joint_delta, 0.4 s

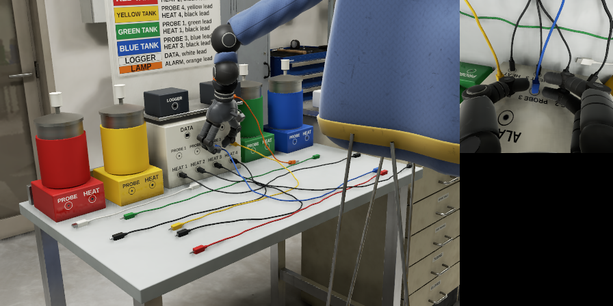R joints 90 44 -118 97 -59 -19 57, 822 -350 102, 25 -13 -96, 11 99 -10, 22, tips 0 -23 159, 15 22 160, -15 22 160. Torso joints 865. Base. Camera -270 896 575, 62 -73 -28, -77 -64 -3

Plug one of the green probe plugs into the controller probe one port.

R529503484522493510517501i500500500m500500500 T490 B500500500
